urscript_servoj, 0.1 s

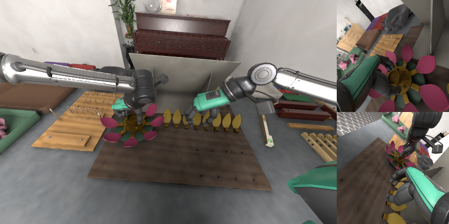R joints 72 93 -56 133 112 -59 -31, 385 -226 116, 0 0 -100, 40 91 0, 33, tips 15 23 125, 24 71 126, 6 71 125, -10 40 66, -21 40 59. L joints 121 13 -111 103 74 -90 125, 504 0 80, 0 -1 -100, -81 -59 0, 56, tips 15 -11 124, 23 -82 125, 6 -82 125, -10 -40 66, -21 -39 59. Torso joints 180. Base. Camera 175 -27 426, 66 -25 -71, -29 -95 6
servoj([1.2525, 1.6259, -0.9830, 2.3127, 1.9472, -1.0261, -0.5448]) # right
rq_move(167) # right
set_thumb([0.015, 0.023, 0.125]) # right
set_index([0.024, 0.071, 0.126]) # right
set_middle([0.006, 0.071, 0.125]) # right
set_ring([-0.010, 0.040, 0.066]) # right
set_little([-0.021, 0.040, 0.059]) # right
servoj([2.1202, 0.2252, -1.9410, 1.7979, 1.2931, -1.5757, 2.1896]) # left
rq_move(106) # left
set_thumb([0.015, -0.011, 0.124]) # left
set_index([0.023, -0.082, 0.125]) # left
set_middle([0.006, -0.082, 0.125]) # left
set_ring([-0.010, -0.040, 0.066]) # left
set_little([-0.021, -0.039, 0.059]) # left
set_torso([0.180])
set_base([0.000, 0.000, 0.0000])

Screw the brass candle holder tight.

servoj([1.2514, 1.6258, -0.9844, 2.3118, 1.9475, -1.0253, -0.5461]) # right
rq_move(166) # right
set_thumb([0.015, 0.022, 0.125]) # right
set_ring([-0.010, 0.040, 0.065]) # right
servoj([2.1151, 0.2150, -1.9395, 1.7838, 1.3021, -1.5861, 2.1947]) # left
rq_move(105) # left
set_thumb([0.014, -0.011, 0.124]) # left
set_middle([0.006, -0.081, 0.125]) # left
